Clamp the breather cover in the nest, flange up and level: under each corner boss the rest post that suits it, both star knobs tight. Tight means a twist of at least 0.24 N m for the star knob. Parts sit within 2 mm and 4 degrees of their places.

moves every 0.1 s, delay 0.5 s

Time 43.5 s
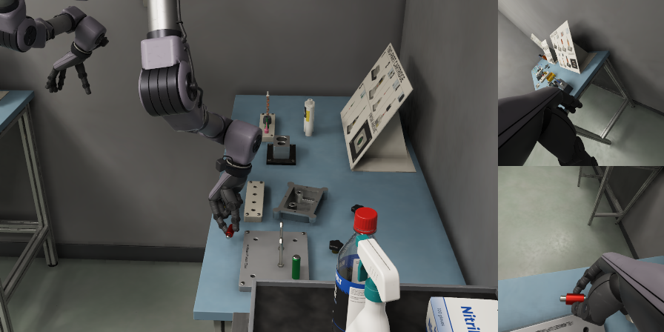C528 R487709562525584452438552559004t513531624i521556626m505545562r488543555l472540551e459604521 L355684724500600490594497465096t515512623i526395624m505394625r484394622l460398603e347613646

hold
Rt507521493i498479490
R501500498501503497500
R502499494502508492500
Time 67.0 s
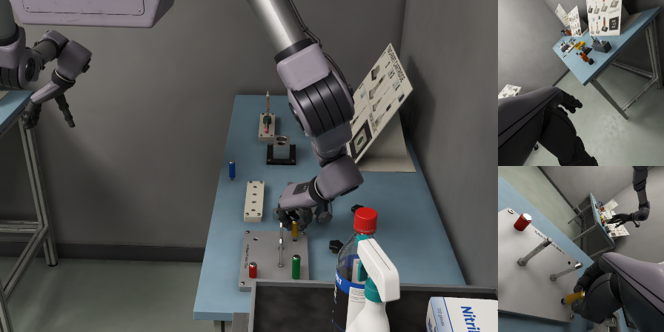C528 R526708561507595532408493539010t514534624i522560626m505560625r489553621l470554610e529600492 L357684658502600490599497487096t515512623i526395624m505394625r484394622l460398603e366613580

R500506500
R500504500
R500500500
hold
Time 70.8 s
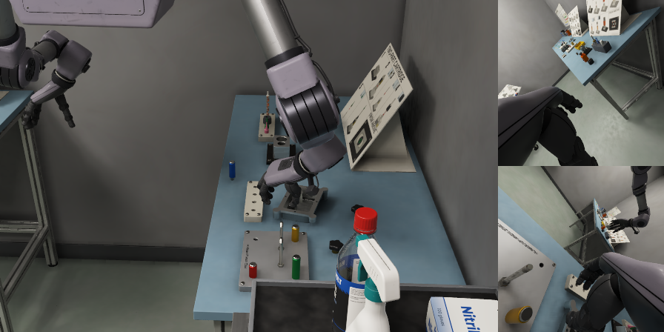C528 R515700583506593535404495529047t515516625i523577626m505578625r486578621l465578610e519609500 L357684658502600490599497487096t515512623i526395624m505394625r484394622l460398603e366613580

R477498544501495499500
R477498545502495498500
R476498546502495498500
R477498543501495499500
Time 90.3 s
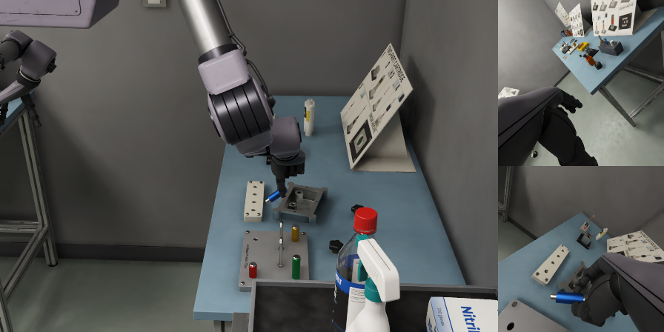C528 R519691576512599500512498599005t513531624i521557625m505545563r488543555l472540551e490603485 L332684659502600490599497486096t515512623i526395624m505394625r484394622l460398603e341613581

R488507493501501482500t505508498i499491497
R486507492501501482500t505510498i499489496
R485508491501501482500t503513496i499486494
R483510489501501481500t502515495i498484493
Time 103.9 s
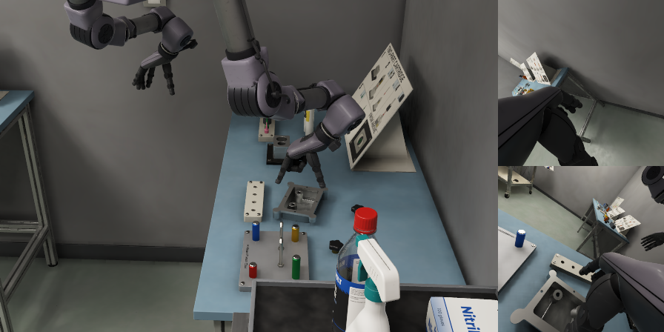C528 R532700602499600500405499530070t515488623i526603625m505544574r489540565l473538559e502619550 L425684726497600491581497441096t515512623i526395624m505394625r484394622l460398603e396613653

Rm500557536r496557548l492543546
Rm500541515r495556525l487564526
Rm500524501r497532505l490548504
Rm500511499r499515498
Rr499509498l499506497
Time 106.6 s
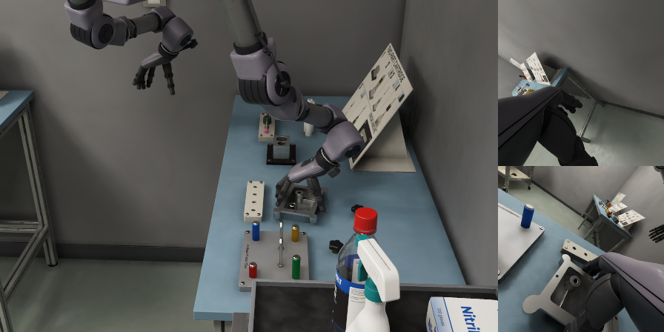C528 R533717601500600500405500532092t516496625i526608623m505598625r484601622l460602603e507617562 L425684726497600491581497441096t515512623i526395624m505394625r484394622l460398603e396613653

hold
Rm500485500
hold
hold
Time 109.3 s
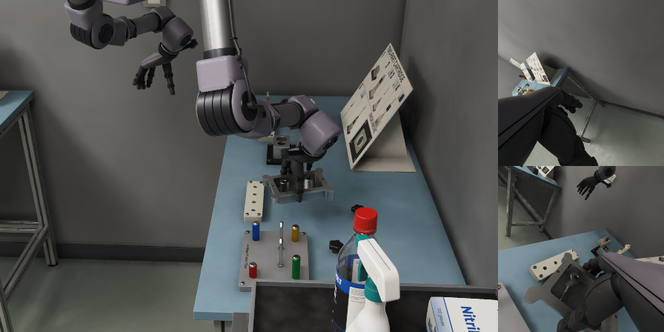C528 R527695585500600499479501598088t522503626i526611622m505601625r484603620l460602603e486609508 L425684726497600490581497441096t515512623i526395624m505394625r484394622l460398603e396613653

R494495487500518500500
R495495487499517499500
R495496487499518499500
R495496486500518500500
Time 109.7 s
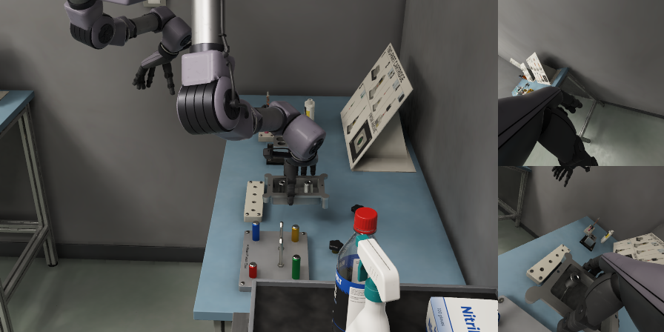C528 R525694579499600500507500600088t522503626i526611622m505601625r484603620l460602603e478604502 L425684726497600490581497441096t515512623i526395624m505394625r484394622l460398603e396613653

R494496485500518500500
R494496486500518499500
R494496487499518499500
R495495487499517500500
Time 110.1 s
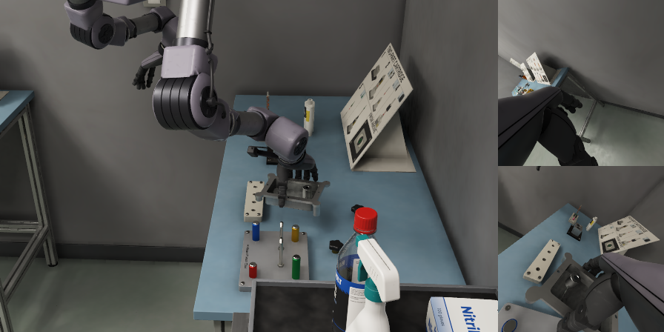C528 R522692573499600499534501594088t522503626i526611622m505601625r484603620l460602603e468601499 L425684726497600491581497441096t515512623i526395624m505394625r484394622l460398603e396613653

R495495487500517500500
R494496486500518499500
R494496486500518499500
R494496486500518500500
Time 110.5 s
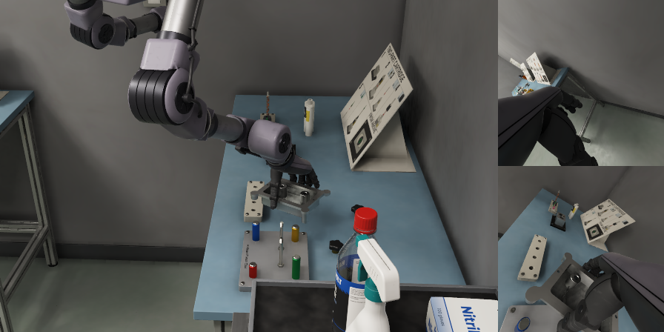C528 R520690567499600500559500581088t522503626i526611622m505601625r484603620l460602603e459598498 L425684726497600491581497441096t515512623i526395624m505394625r484394622l460398603e396613653

R495495487500518500500
R495495487500519499500
R495496486500519499500
R495496486500518500500
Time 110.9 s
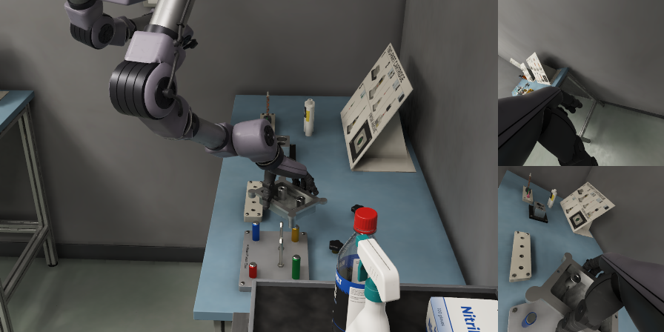C528 R517688560499600500580501559088t522503626i526611622m505601625r484603620l460602603e453594497 L424684726497600491581497441096t515512623i526395624m505394625r484394622l460398603e396613653

R495495486499518500500
R495496487499518500500
R495504490500517500500
R497510493500515500500
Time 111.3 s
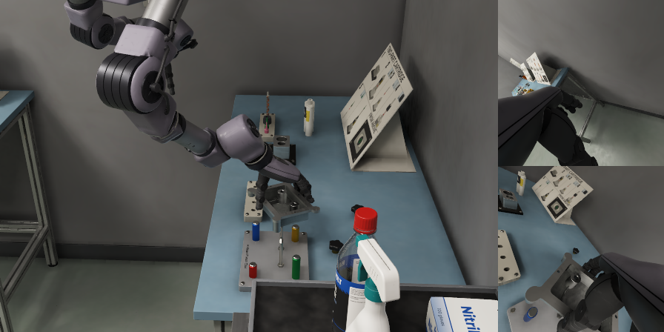C528 R515687555500600500593500538088t522503626i526611622m505601625r484603620l460602603e448591496 L425684726497600491581497441096t515512623i526395624m505394625r484394622l460398603e396613653

R499513496500512500500
R500512499500508500500
R500507500
hold
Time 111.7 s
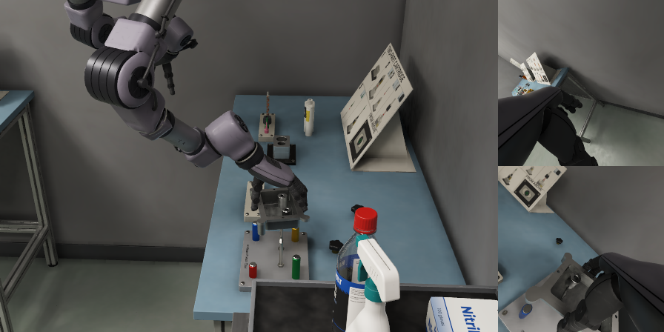C528 R513686549499600500599501511088t522503626i526611622m505601625r484603620l460602603e444590498 L425684726497600491581497441096t515512623i526395624m505394625r484394622l460398603e396613653

hold
hold
R500499499500499500500
R500500499501498500500
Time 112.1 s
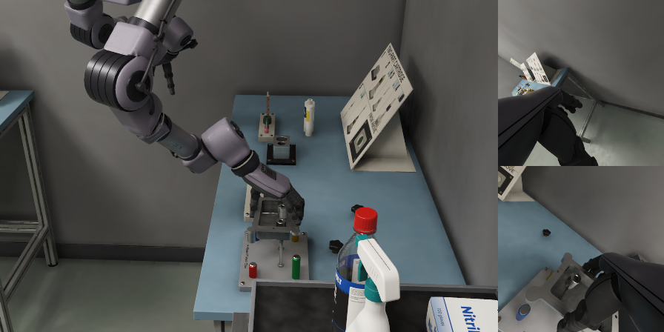C528 R512692548499600501600501495088t522503626i526611622m505601625r484603620l460602603e444593502 L425684726497600491581497441096t515512623i526395624m505394625r484394622l460398603e396613653

R500501499501498501500
R500500499501498501500
R500500499502497500500
R500501499502497500500
R501502499
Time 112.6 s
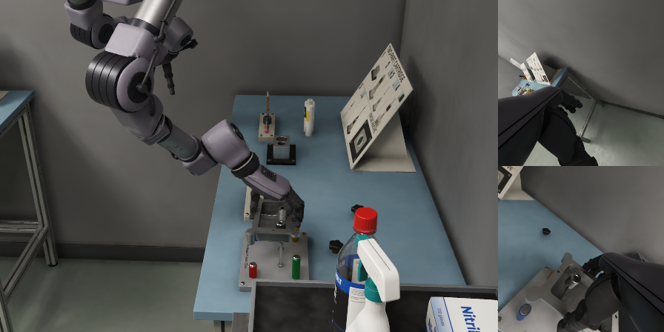C528 R512692548499600501600501496088t522503626i526611622m505601625r484603620l460602603e445593501 L425684726497600491581497441096t515512623i526395624m505394625r484394622l460398603e396613653

R501503500
R500504500
R500505500
R500505500500499500500
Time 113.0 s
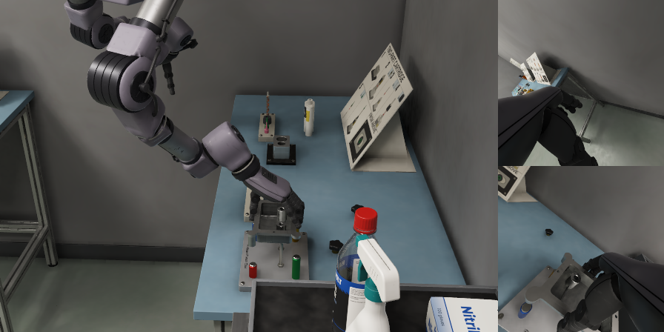C528 R512693547498600503600502500088t522503626i526611622m505601625r484603620l460602603e446592499 L425684726497600491581497441096t515512623i526395624m505394625r484394622l460398603e396613653

R500504499
R500504499
R500504500
R500505500
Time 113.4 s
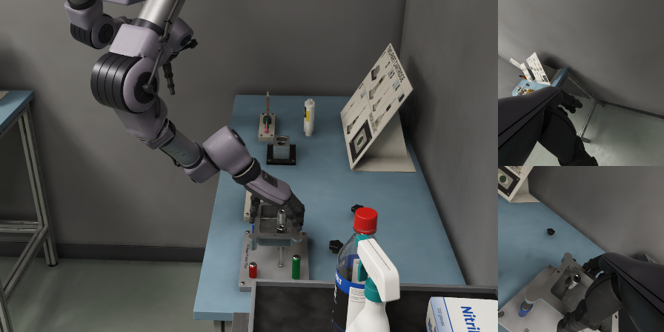C528 R512695547498600504600502501088t522503626i526611622m505601625r484603620l460602603e447593500 L425684726497600491581497441096t515512623i526395624m505394625r484394622l460398603e396613653

R500505499
R500504500
R500504500
R500505499
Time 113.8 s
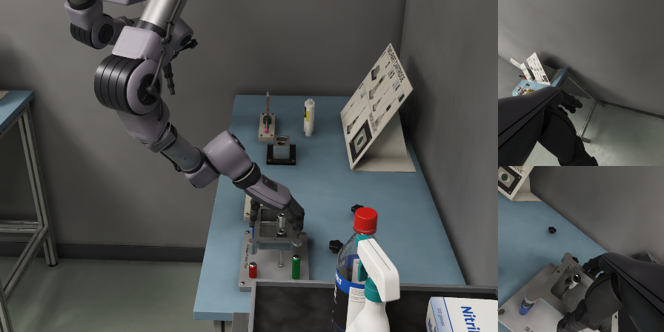C528 R512697547498600504600502502088t522503626i526611622m505601625r484603620l460602603e448594500 L425684726497600491581497441096t515512623i526395624m505394625r484394622l460398603e396613653

R500505499
R500505499
R500504500
R500504499
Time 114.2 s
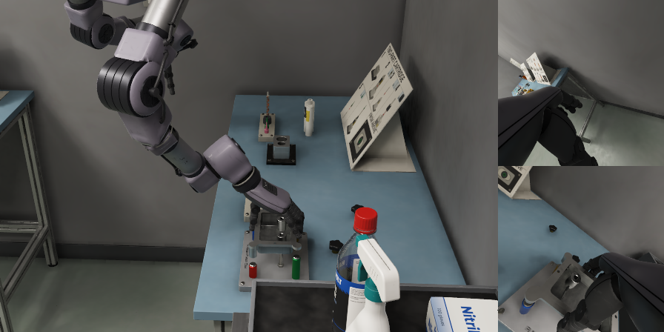C528 R512700547498600504600502502088t522503626i526611622m505601625r484603620l460602603e449596501 L425684726497600491581497441096t515512623i526395624m505394625r484394622l460398603e396613653

R500505499
R500505499
R500504499
R500503499
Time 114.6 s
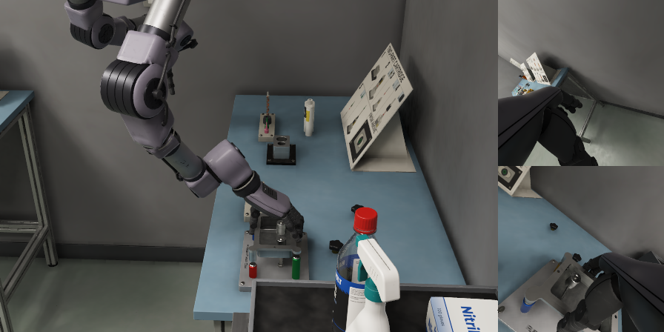C528 R512702547498600504600502502088t522503626i526611622m505601625r484603620l460602603e451597502 L425684726497600491581497441096t515512623i526395624m505394625r484394622l460398603e396613653

hold
R500499500
hold
hold
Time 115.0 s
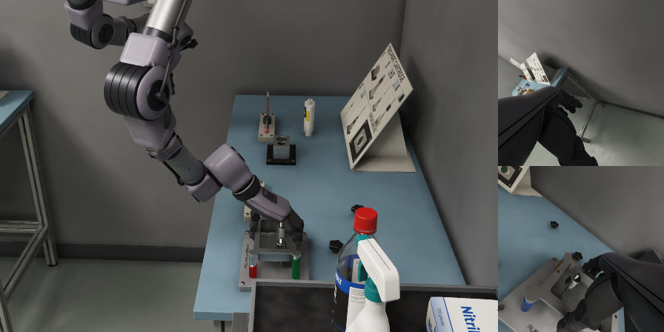C528 R512705547498600504600502502088t522503626i527611622m505601625r484603620l460602603e452598502 L425684726497600491581497441096t515512623i526395624m505394625r484394622l460398603e396613653

hold
hold
hold
R500500499t499523501i500495502m500489501r501493501
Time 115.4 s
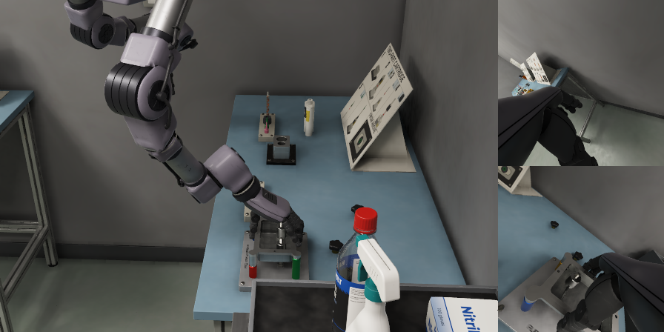C528 R512705547498600504600502502088t522503626i527611622m505600625r484603620l460602603e451598502 L425684726497600491581497441096t515512623i526395624m505394625r484394622l460398603e396613653

Rt500506501i500499501m500497501r500498500
R503495499t500500501i500501500m500501500r500501500
R506489500t500501500
R505479500500500500500t500502500r500501500
R503473500t500502500i500501499m500499500r500501500
R501477500t499499500i500503499m500503500r500504500
R500484500t496492498i500499500m500505500r500504501
R499492500t495491498i500497501r500502501
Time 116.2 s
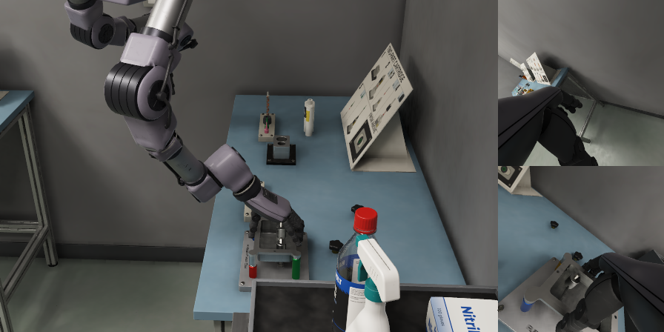C528 R513703547497600504600502502094t523498626i527612622m505603625r484604620l460602603e451597502 L424684726497600491581497441096t515512623i526395624m505394625r484394622l460398603e396613653

Rt495492498i499495502m500501500r500499501
R500500500i500496502
Rt498497499
Ri500498501
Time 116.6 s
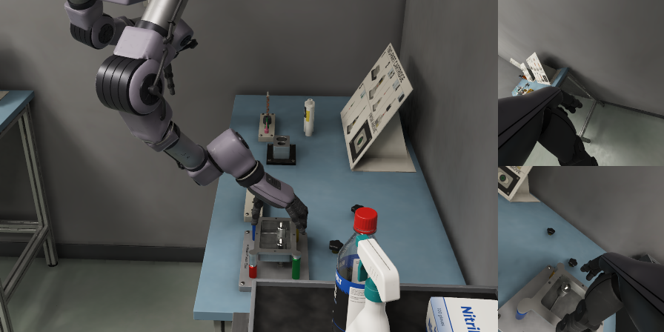C528 R514693547497600504600503502096t521497626i527612621m505605625r484608620l460602603e448593498 L425684726497600491581497441096t515512623i526395624m505394625r484394622l460398603e396613653

R501500500t499501501i499494502m500497501r500497500l500499501
R509501502500501500500t499505501i499491501m500494500r501494500l501496502
R519501505500502500500t499509501i499489501m500491500r501491500l501494503
R531501508499503499500t500511501i499490500m500490500r501490500l501493503
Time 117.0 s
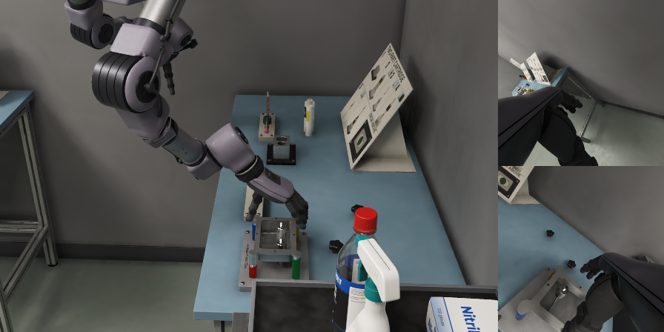C528 R513692547498600504600502502096t517489624i526608624m505606625r484607621l460602603e448592498 L425684726497600491581497441096t515512623i526395624m505394625r484394622l460398603e396613653

R539502509498504499500t500510500i499491500m500489500r501490500l501494502
R545502511498505499500t500507500i499491500m500489500r501490500l501495502
R547503511499505499500i500496500m500495500r501494500l501495501
R546508511499505499500t500502498i500497499m500495500r501494500
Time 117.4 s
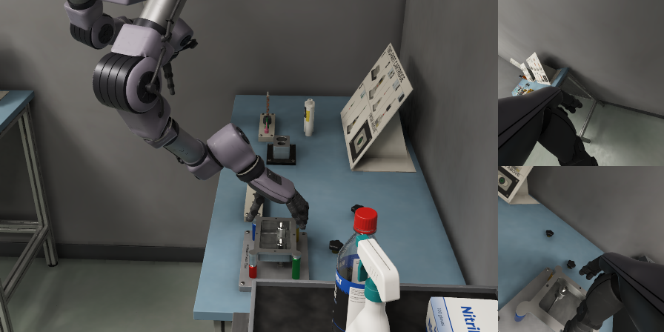C528 R518693548498600504600502500090t515493624i525597626m505600625r484600621l462596606e451594498 L425684726497600491581497441096t515512623i526395624m505394625r484394622l460398603e396613653

R542515509498505499500t500503500i500498500
R531526508498504499500t500502500i500499500m500499500
R517533504498503499500t500507500i500496500m500498500
R506529502499502500500t500501500i500499500m500499500
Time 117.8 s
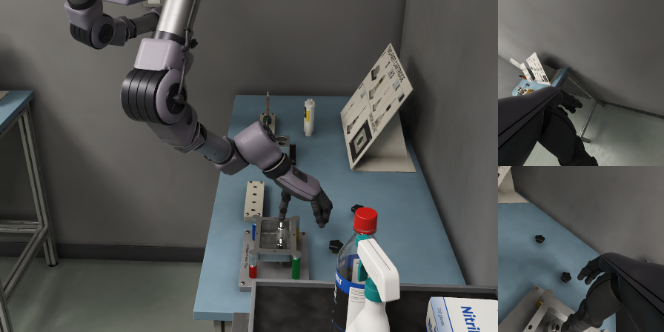C528 R534693552499600503600501494068t515504625i524586626m505588625r485589621l463588609e465603502 L425684726497600491581497441096t515512623i526395624m505394625r484394622l460398603e396613653

R501520501t500502500i500499500
R500510500i500502500
hold
hold
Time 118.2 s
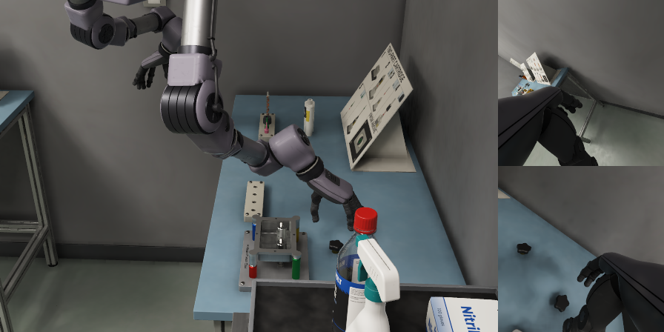C528 R550704556500600500599500487062t515508624i524584625m505585625r486584621l464585610e476611512 L425684726497600491581497441096t515512623i526395624m505394625r484394622l460398603e396613653

hold
hold
R500508500500501500500t500504500i500496500m500497500r500496500l501498500
R500515500t500507500i499493500m500493500r501493500l501494500
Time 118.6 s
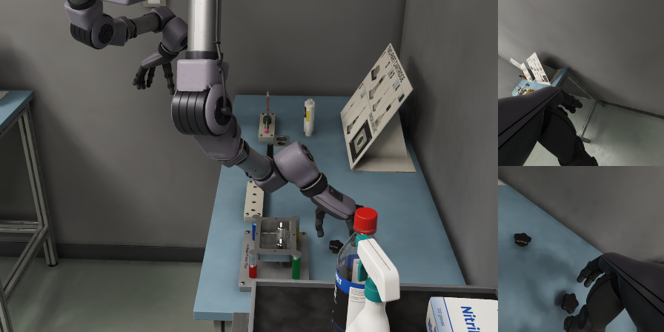C528 R551710556500600500599500487060t515509624i524584625m505584625r486584621l464585610e478613516 L425684726497600491581497441096t515512623i526395624m505394625r484394622l460398603e396613653

R500516500t500510500i499490500m500490500r501491500l502492500
R500513499t500511500i499490500m500489500r501490500l502491500
R500507500t500510500i499489500m500489500r501489500l502490500
Rt500510500i499489500m500490500r501489500l502490500
Rt500510500i499489500m500490500r501489500l502490500
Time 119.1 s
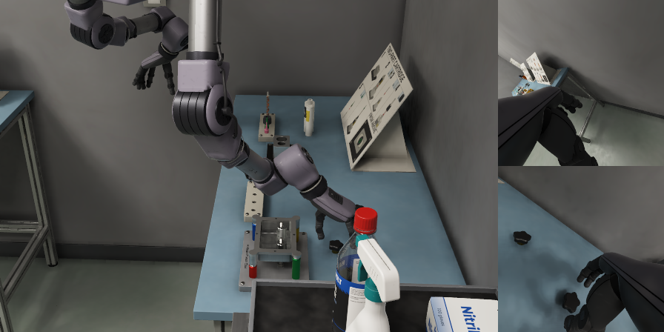C528 R551714556500600500599500486050t515514624i523579625m505579625r486579621l465580610e478614518 L425684726497600491581497441096t515512623i526395624m505394625r484394622l460398603e396613653

Rt500498500i500500499m500498500r500496500l501495500
Rt500506498i500497499r500497500l501495500
R499501500t501514496i500494498m500499498
Rt502519495i499491498m500497498
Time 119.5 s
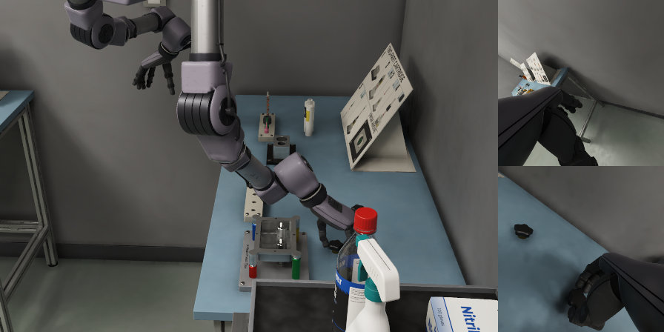C528 R551717556500600500599500486027t515525625i522567626m505566626r488565621l468568610e480615520 L425684726497600491581497441096t515512623i526395624m505394625r484394622l460398603e396613653

Ri499490497m500495498
Ri499489497m500494498r500499500
hold
hold
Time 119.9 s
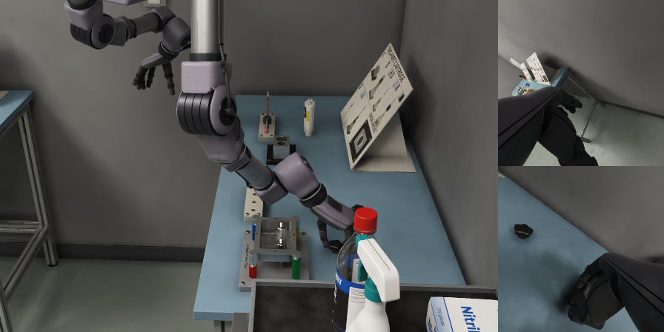C528 R551717556500600500599500486026t515526624i522567626m505566626r488561621l469562610e479615520 L425684726497600491581497441096t515512623i526395624m505394625r484394622l460398603e396613653

hold
hold
R500499500
R499490500
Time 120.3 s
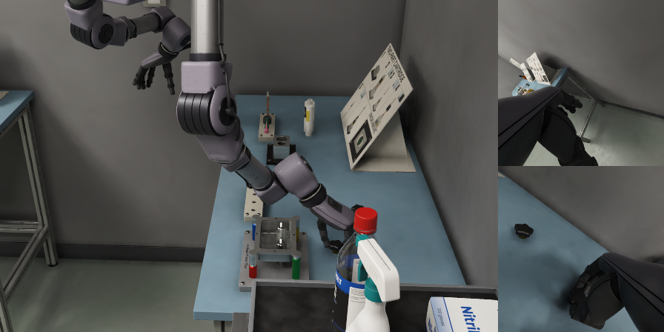C528 R551717556500600500599500486025t515527624i522567626m505566625r488560621l469561610e479615520 L425684726497600491581497441096t515512623i526395624m505394625r484394622l460398603e396613653

R498480498
R491470494500501499500
R481463490500502499500
R469468484500503500500
R462476479500503500500
R458479477500503500500
R457480477500503500500
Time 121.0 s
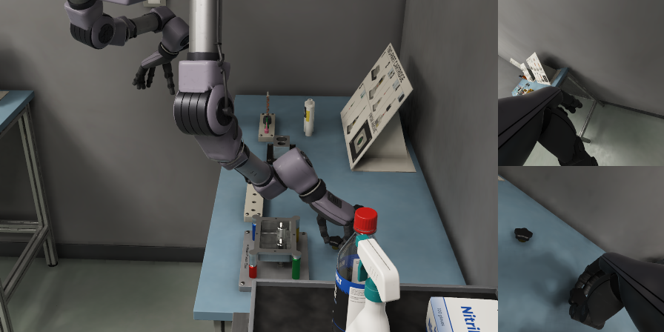C528 R550711555500600500599500485025t515527624i522567626m505566625r488560621l469561610e476612514 L425684726497600491581497441096t515512623i526395624m505394625r484394622l460398603e396613653

R458481477500503500500
R462484480500502500500
R474494486
R485504492500501501500
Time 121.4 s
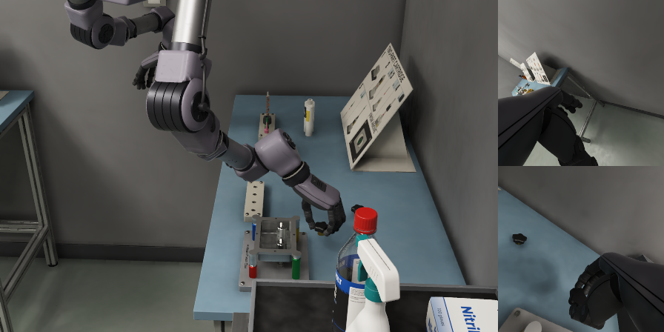C528 R536697548501600500598499481025t515527624i522567626m505566625r488560621l469561610e462602502 L425684726497599490581497441096t515512623i526395624m505394625r484394622l460398603e396613653

R494505497
hold
hold
hold
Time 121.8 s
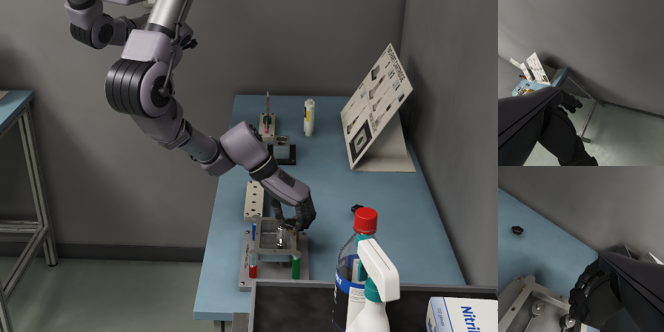C528 R518690538501600500597499478025t515527624i522567626m505566625r488560621l469561610e450592496 L424684726497599490581497441096t515512623i526395624m505394625r484394622l460398603e396613653

R500501500
R501503500
R501505500500500499500
R500505500
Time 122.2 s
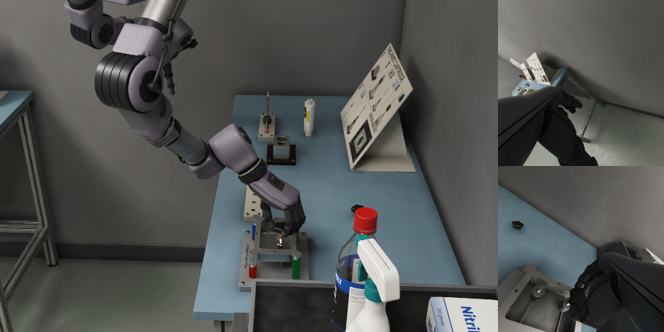C528 R517691537500600500597500477025t515527624i522567626m505566625r488560621l469561610e449592497 L425684726497600491581497441096t515512623i526395624m505394625r484394622l460398603e396613653

R500505500
R500506501
R500506500
R500505500
hold
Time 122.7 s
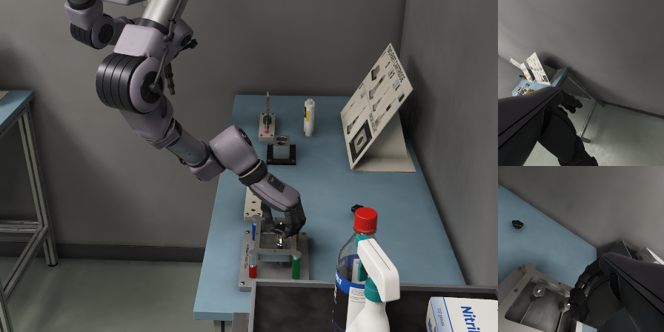C528 R517693537501600500597499477025t515527624i522567626m505566625r488560621l469561610e450593497 L425684726497600491581497441096t515512623i526395624m505394625r484394622l460398603e396613653

R500500500
hold
hold
hold
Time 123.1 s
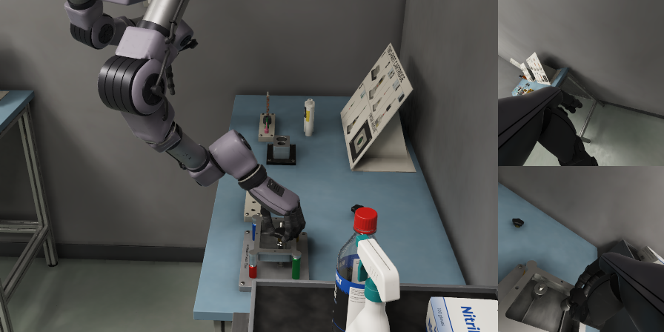C528 R517695537501600500597499477025t515526624i522566625m505566625r488560621l469561610e450594498 L425684726497600491581497441096t515512623i526395624m505394625r484394622l460398603e396613653

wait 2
Rt502513497i499492498m500496499
Rt501504499i500497499m500499499
Rt500499500i500501500m500501500
Rr500501500l500501500
Ri500501500m500501500r500502500l500502500
Rt500499500i500501500m500501500r500502500
Rt500497500i500503500m500503500r500504500l499503500
Rt500493500i501506500m500507500r499509500l498507500
Rt500492500i501508500m500509500r499511500l498511500
Rt500495500r499511500l497512500
Rm500503500r499508500
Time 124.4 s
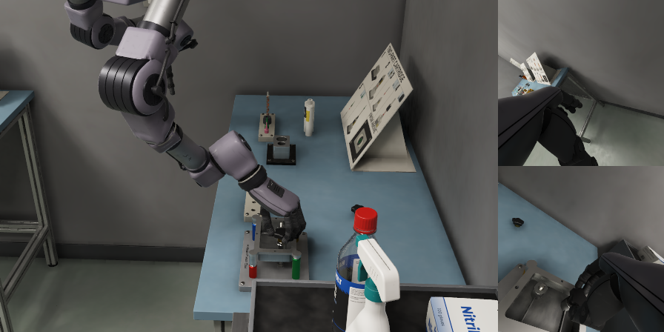C528 R517695537501600500597499477029t515524624i522569626m505568625r488562621l469563610e450594498 L425684726497600491581497441096t515512623i526395624m505394625r484394622l460398603e396613653

hold
R499500502
R494500514
R490500524
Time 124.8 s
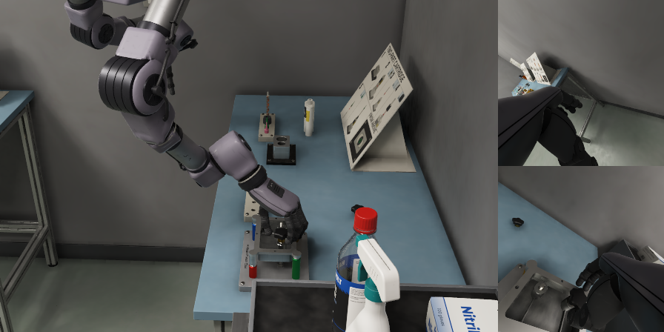C528 R517695537501600500597499477045t515517624i523576626m505577625r487573622l466574610e450594498 L425684726497600491581497441096t515512623i526395624m505394625r484394622l460398603e396613653

R491500515
R495500498r500499500
R496501490m500495499r500495500
R495501486500500501500m500494499r501494500
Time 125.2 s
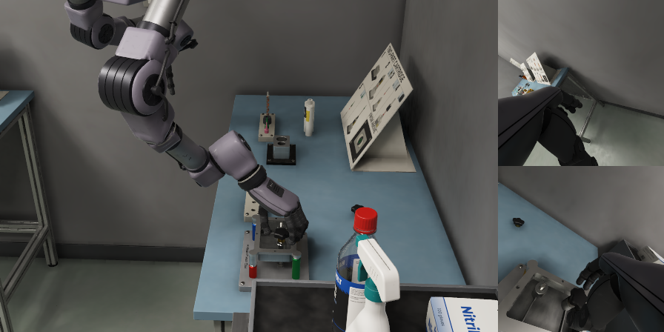C528 R516695539501600500597499477046t515516624i523577626m505577625r486578621l465578610e449595500 L425684726497600490581497441096t515512623i526395624m505394625r484394622l460398603e396613653

R494501485m500492499
R494501485m500491499r500499500
R493501485m500490499r500501500
R493501485i500495499m500492498
